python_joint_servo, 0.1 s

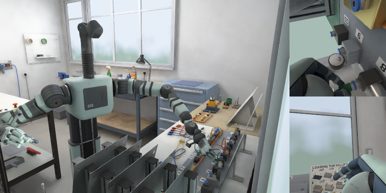R joints 147 124 58 120 36 -10 -54, 446 -389 320, 57 72 -41, 81 -38 46, 17, tips 13 19 105, 13 60 105, 5 37 62, -8 34 55. L joints 87 45 57 67 -4 9 -133, 709 330 82, 66 40 -63, -58 81 -9, 1, tips 14 -30 104, 13 -50 105, 6 -38 53, -9 -37 47. Torso joints 792. Base. Camera 1168 -483 632, -75 61 -25, 63 78 -1
right.servo_j([2.565, 2.169, 1.009, 2.100, 0.636, -0.176, -0.935])
right.gripper.move(0.017)
right.move_thumb(0.013, 0.019, 0.105)
right.move_index(0.013, 0.060, 0.105)
right.move_middle(0.005, 0.037, 0.062)
right.move_ring(-0.008, 0.034, 0.055)
left.servo_j([1.514, 0.777, 0.994, 1.171, -0.072, 0.154, -2.315])
left.gripper.move(0.001)
left.move_thumb(0.014, -0.030, 0.104)
left.move_index(0.013, -0.050, 0.105)
left.move_middle(0.006, -0.038, 0.053)
left.move_ring(-0.009, -0.037, 0.047)
torso.move(0.792)
base.move(0.000, 0.000, 0.000)

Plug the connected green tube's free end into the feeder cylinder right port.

right.servo_j([2.568, 2.164, 1.003, 2.098, 0.633, -0.173, -0.933])
right.move_thumb(0.012, 0.019, 0.104)
right.move_middle(0.005, 0.036, 0.062)
right.move_ring(-0.008, 0.034, 0.054)
left.servo_j([1.497, 0.767, 0.992, 1.148, -0.072, 0.141, -2.309])
left.gripper.move(0.000)
left.move_thumb(0.023, -0.055, 0.092)
left.move_index(0.019, -0.024, 0.092)
left.move_ring(-0.009, -0.036, 0.047)
